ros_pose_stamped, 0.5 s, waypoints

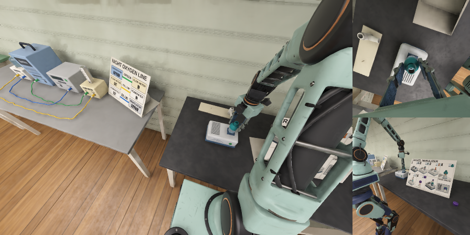R 459 -25 153, 0 -1 -100, -77 -64 0, 46. Base. Camera -9 159 708, 58 20 -79, 32 -95 0
pose: {position: {x: 0.4586, y: -0.0247, z: 0.1525}, orientation: {x: 0.905, y: -0.426, z: 0.003, w: 0.002}}
gripper: {position: 0.0460}
base: {forward: 0.0000, left: 0.0000, turn_left: 0.000}

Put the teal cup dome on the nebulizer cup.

pose: {position: {x: 0.4577, y: -0.0240, z: 0.1482}, orientation: {x: 0.751, y: -0.660, z: -0.001, w: -0.002}}
gripper: {position: 0.0363}
base: {forward: 0.0000, left: -0.0002, turn_left: 0.000}
